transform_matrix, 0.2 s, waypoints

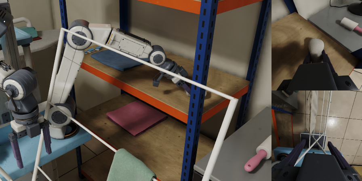R 518 -45 115, 0 0 -100, 0 -100 0, 80. L 621 613 118, 43 53 -73, 78 -62 0, 32. Camera 1212 -302 717, -63 61 -48, 69 72 1
right matrix: 1.000 0.000 0.000 0.518 0.000 -1.000 0.000 -0.045 0.000 0.000 -1.000 0.115; gripper: 0.080
left matrix: 0.454 0.783 0.426 0.621 0.572 -0.623 0.534 0.613 0.683 0.001 -0.731 0.118; gripper: 0.032

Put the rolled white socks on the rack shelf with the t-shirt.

left matrix: 0.463 0.778 0.426 0.622 0.570 -0.629 0.529 0.613 0.679 -0.002 -0.734 0.117; gripper: 0.080
